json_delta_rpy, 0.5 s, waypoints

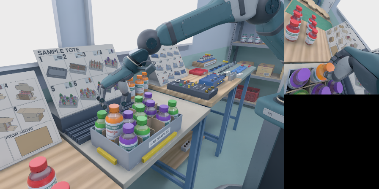R 735 -213 157, 0 0 -100, 95 -32 0, 28, tips 16 25 124, 21 68 125, 4 67 125. Base. Camera 888 293 412, -42 -83 -37, -90 44 3

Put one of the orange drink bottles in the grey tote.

{"arm": {"position": {"x": -0.1, "y": 0.5, "z": -12.2}, "rotation": {"roll": 0.0, "pitch": -0.1, "yaw": 0.0}, "grip": 0.14, "thumb": {"thumb_x": 1.4, "thumb_y": 21.8, "thumb_z": -6.0}, "index": {"index_x": -0.4, "index_y": -14.6, "index_z": -3.9}, "middle": {"middle_x": 0.0, "middle_y": -6.1, "middle_z": -1.7}}}
